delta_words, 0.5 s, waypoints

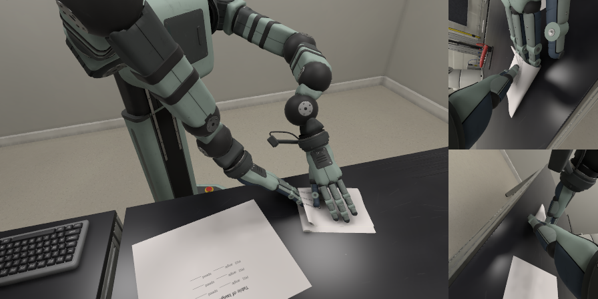R 49 465 393, -1 98 -19, 100 1 0, 25, tips 47 87 62, 22 122 80, 3 127 87, -15 122 82. L 199 459 420, 33 94 12, -10 -9 99, 25, tips 47 -87 62, 22 -121 80, 4 -129 85, -15 -122 82. Camera 1258, -5 60 80, 100 9 0

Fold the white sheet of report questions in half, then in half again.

R left 31 up 12 away 6 tipnear 2 cw 1 tipleft 1 close 1t501500500i501500501m501500500r500500500 L down 2 tipaway 1 close 1t499500500i501502503
